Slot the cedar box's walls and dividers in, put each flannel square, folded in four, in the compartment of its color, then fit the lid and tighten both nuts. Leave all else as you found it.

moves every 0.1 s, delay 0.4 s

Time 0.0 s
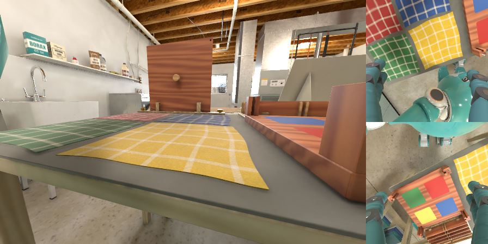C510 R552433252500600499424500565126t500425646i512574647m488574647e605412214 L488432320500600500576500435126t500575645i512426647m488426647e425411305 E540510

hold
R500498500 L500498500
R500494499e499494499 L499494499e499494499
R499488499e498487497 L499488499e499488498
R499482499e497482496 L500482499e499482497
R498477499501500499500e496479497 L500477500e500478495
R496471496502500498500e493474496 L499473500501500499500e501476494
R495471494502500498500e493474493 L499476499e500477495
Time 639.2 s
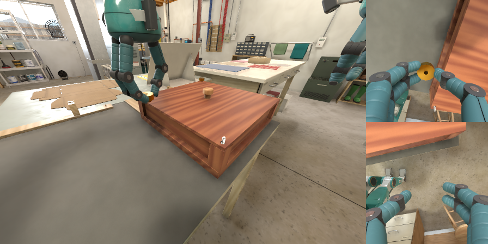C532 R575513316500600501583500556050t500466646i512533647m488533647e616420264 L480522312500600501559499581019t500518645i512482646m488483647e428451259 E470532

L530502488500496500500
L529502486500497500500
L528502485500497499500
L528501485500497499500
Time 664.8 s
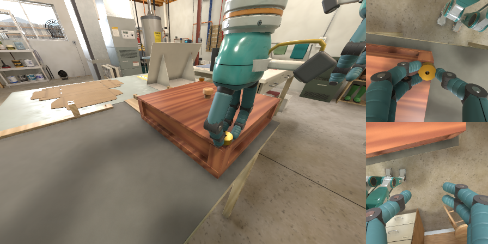C532 R575513316500600501583500556050t500466646i512533647m488533647e616420264 L514535295500600500431500428019t500521645i512483647m488486646e447465264 E470532

Lt500495499i500505499m500504499
Lt500499500i500501500m500501500
Lt500501500i500499500m500499500
Lt500503500i500497500m500497500
Lt500504500i500496500m500496500
Lt500507500i500492500m500488500
Lt500504500m500490500
Lt500501500
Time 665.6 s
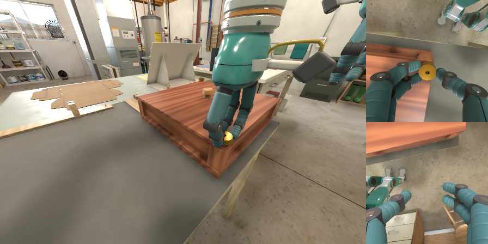C532 R575513316500600501583500556050t500466646i512533647m488533647e616420265 L514535295500600500431500427023t500523646i512481647m488485647e447464265 E470532

hold
hold
L501500499
L502500498
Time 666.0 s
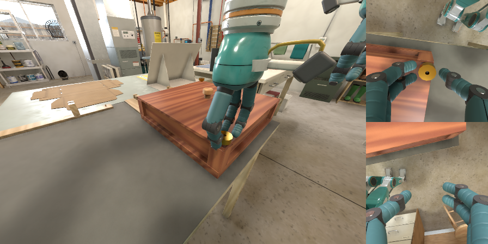C532 R575513316500600501583500556050t500466646i512533647m488533647e616420265 L514535295500600500431500427037t500528646i512474647m488474647e447464265 E470532

L502500499500494500500
L500499500500483500500
L500500500500469500500
L500500500500455500500
L500500500500448500500
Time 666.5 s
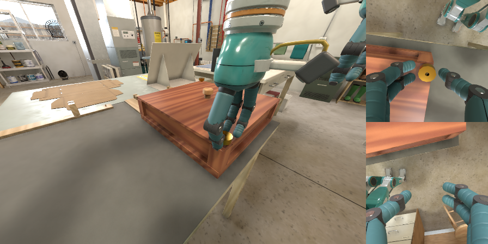C532 R575513316500600501583500556050t500466646i512533647m488533647e616420264 L515535295500600500434500425037t500527646i512473647m488473647e447464265 E470532

L499500500500446500500
L499500500500445500500
L499500500500444500500
L500500500500444500500
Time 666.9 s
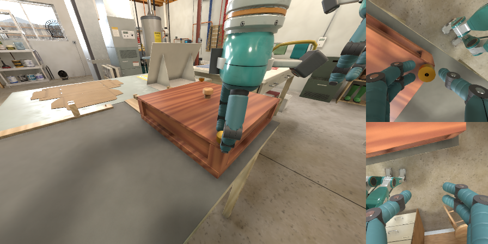C532 R575513316500600501583500556050t500466646i512533647m488533647e616420264 L515535295500600500490500401037t500527646i512473647m488473647e447464265 E470532

L500500500500445500500
L501500499500445500500
L501500499500445500500
L500500500500445500500
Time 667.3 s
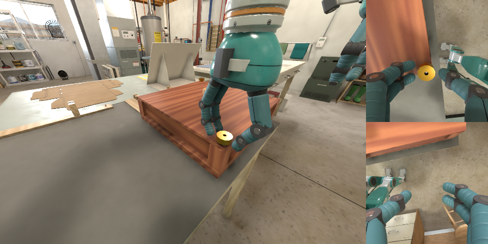C532 R575513316500600501583500556050t500466646i512533647m488533647e616420264 L514535295500600500567500426037t500527646i512473647m488473647e447462265 E470532

L500500500500445500500
L500500500500445500500
L500500500500445500500
L500500500500445500500
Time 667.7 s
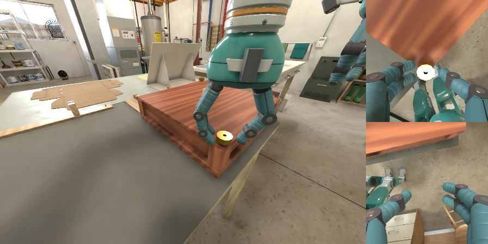C532 R575513316500600501583500556050t500466646i512533647m488533647e616420264 L514535295501600500600499500037t500527646i512473647m488473647e448461265 E470532

L500500500500445500500
L500500500500444500500
L500500500500445500500
L500500500500452500500
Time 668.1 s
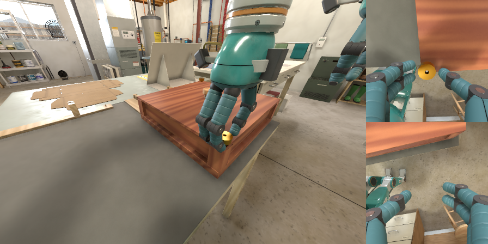C532 R575513316500600501583500556050t500466646i512533647m488533647e616420264 L514535295500600500567499574037t500527646i512473647m488473647e449459264 E470532

L500500500500463500500
L500500500500476500500
hold
L500500500500498500500
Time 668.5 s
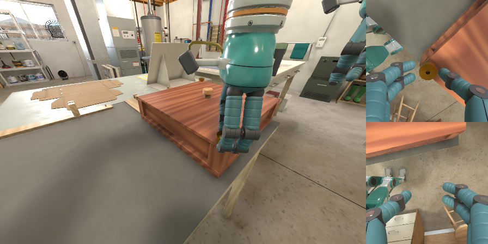C532 R575513316500600501583500556050t500466646i512533647m488533647e616420264 L514535295500600501493499600037t500527646i512473647m488473647e449457264 E470532

hold
hold
Lt500494500i500506500m500506500
hold
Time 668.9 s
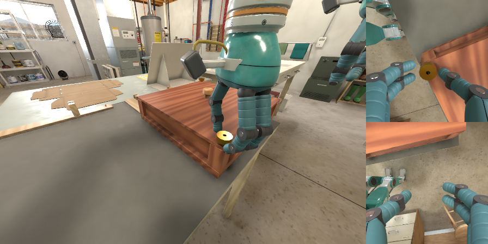C532 R575513316500600501583500556050t500466646i512533647m488533647e616420265 L514535295500600501472499596037t500527646i512473647m488473647e450456264 E470532

Lt500494500i500506500m500506500
Lt500500499i500506500m500506500
Li500506500m500506500
Li500506500m500506500
Li500506500m500506500
Li500502499m500506499
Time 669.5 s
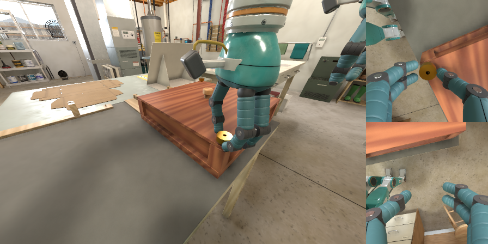C532 R575513316500600501583500556050t500466646i512533647m488533647e616420264 L514535295500600501472499596026t500523646i512479647m488479647e450456264 E470532

Lt500498500i500503499m500502499
Lt500493499i500505498m500504498
Lt500489497i500508497m500507497
Li500509497m500508497
Lt500489496i500510496m500509496
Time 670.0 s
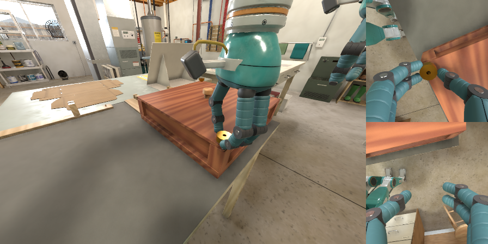C532 R575513316500600501583500556050t500466646i512533647m488533647e616420265 L514535295500600501472499596021t500524645i512485647m488486647e450456264 E470532

L500499500500506500500m500509497
L500500500500517500500
L500500500500531500500
L500499501500544500500
L500499501500552500500t500491497i500509497m500507497
L500499501500555500500t500493498i500508498m500506498
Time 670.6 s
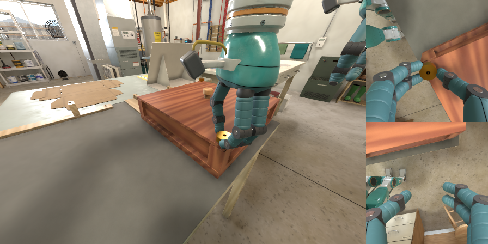C532 R575513316500600501583500556050t500466646i512533647m488533647e616420265 L514535295500600501484499599020t500523645i512485647m488486647e449457264 E470532

L501500501500555500500t500492498i500509497m500507498
L501500501500555500500t500491497i500511496m500508497
L501500501501556499500t500490497i500512496m500509497
L501500501500555499500
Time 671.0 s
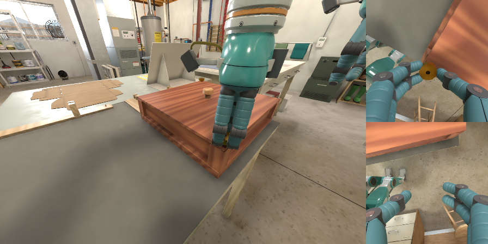C532 R575513316500600501583500556050t500466646i512533647m488533647e616420265 L514535295500600500555500584020t500522645i512485647m488486647e449459264 E470532

L502499501500555500500t500491497
L502499501500556500500
L502499500500556499500
L503499500500555499500
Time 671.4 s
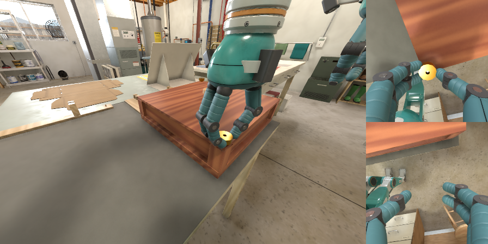C532 R575513316500600501583500556050t500466646i512533647m488533647e616420265 L514535295500600500599500516020t500522645i512484647m488486647e448461265 E470532

L503499500500556499500
L503500500500556499500
L503500499500556499500
L503499499500555500500
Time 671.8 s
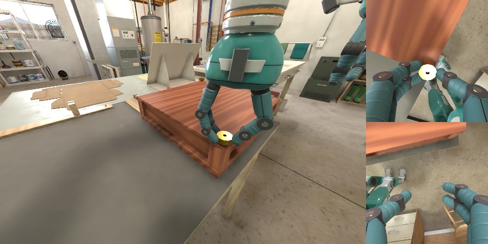C532 R575513316500600501583500556050t500466646i512533647m488533647e616420265 L514535295500600500578500437020t500522645i512484647m488486647e447463265 E470532

L503500498500556500500
L503500498499556500500
L502499498499549500500
L502499498499538499500
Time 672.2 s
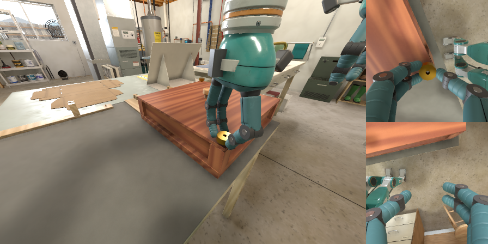C532 R575513316500600501583500556050t500466646i512533647m488533647e616420264 L514535296500600500506500400020t500522645i512485647m488486647e447464265 E470532

L502500497499524499500
L502500497500511500500
hold
hold
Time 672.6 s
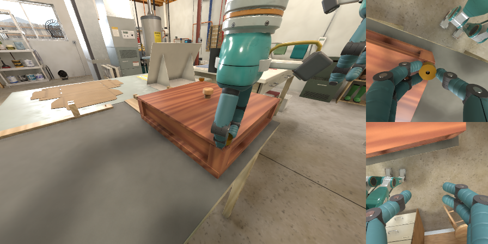C532 R575513316500600501583500556050t500466646i512533647m488533647e616420264 L514535295500600500438500421020t500522645i512485647m488486647e447465264 E470532

L500500500
hold
hold
hold
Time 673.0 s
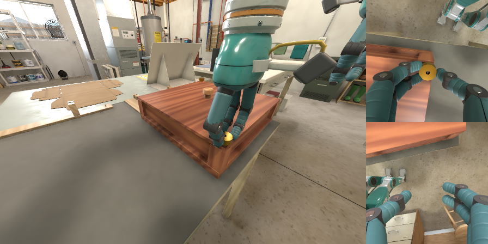C532 R575513316500600501583500556050t500466646i512533647m488533647e616420264 L514535295500600500431500428020t500522645i512485647m488486647e447465264 E470532

L500500500500500500500
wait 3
Lt500493498i500508497m500506498
Lt500498499i500502499m500502499
Lt500501500i500499500m500499500
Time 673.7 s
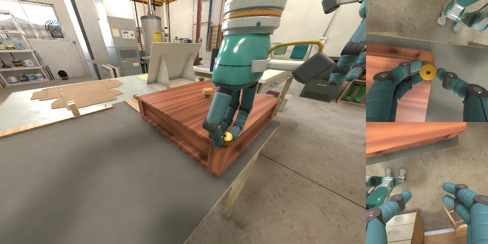C532 R575513316500600501583500556050t500466646i512533647m488533647e616420264 L514535296500600500431500428022t500524645i512484647m488485647e447465265 E470532

Lt500502500i500498500m500498500
Lt500503500i500497500m500497500
Lt500504500i500495500m500495500
Lt500506500i500490499m500488499
Lt500503500m500490499
Lt500499500
Li500498500m500498500
hold
L500500499
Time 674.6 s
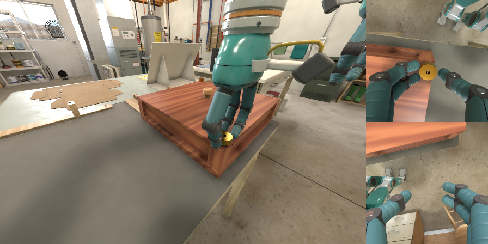C532 R575513316500600501583500556050t500466646i512533647m488533647e616420265 L514535296500600500431500428035t500529645i512477647m488478647e447465265 E470532

L501500498500497500500
L501500499500487500500
L500500500500475500500
L500500500500460500500
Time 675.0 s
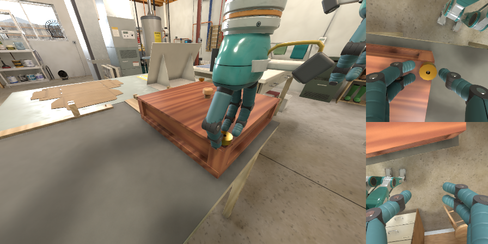C532 R575513316500600501583500556050t500466646i512533647m488533647e616420264 L514535296500600500431500428037t500528645i512473647m488474646e447465265 E470532

L500500500500449500500
L500500500500445500500
L500500500500445499500
L500500500500445499500
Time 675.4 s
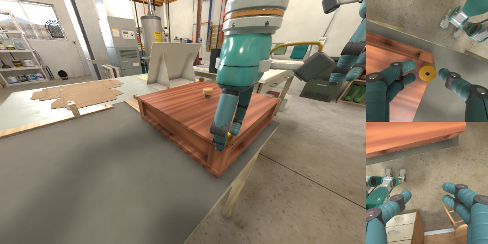C532 R575513316500600501583500556050t500466646i512533647m488533647e616420265 L514535295500600500462500408037t500528645i512473647m488474646e447465265 E470532

L500500500500445500500
L500500500500445500500
L500500500500444500500
L500500499500444500500
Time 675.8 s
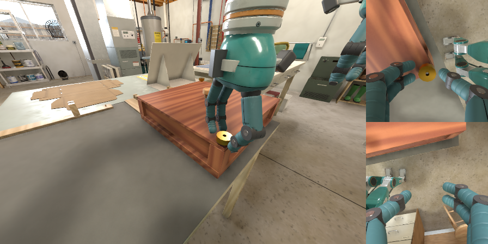C532 R575513316500600501583500556050t500466646i512533647m488533647e616420265 L514536296501600500543500410037t500528645i512473647m488474646e447464265 E470532

L501500499500445500500
L501500500500445500500
L500500500500445500500
L500500500500445500500
